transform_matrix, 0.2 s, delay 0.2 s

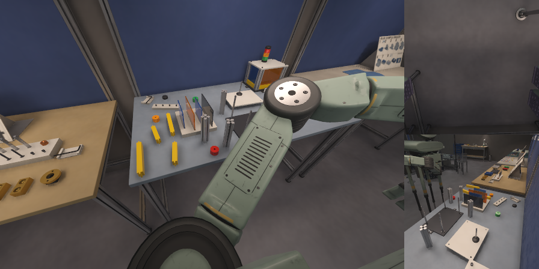R 226 -555 164, 0 0 -100, 0 100 0, 120. Base. Camera 235 -22 501, 69 -19 -70, -27 -96 0
matrix: -1.000 0.000 -0.003 0.226 0.000 1.000 -0.001 -0.555 0.003 -0.001 -1.000 0.164; gripper: 0.120
base: 0.000 0.000 0.000

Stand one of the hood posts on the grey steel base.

matrix: -1.000 0.000 0.000 0.225 0.000 1.000 0.000 -0.555 0.000 0.000 -1.000 0.180
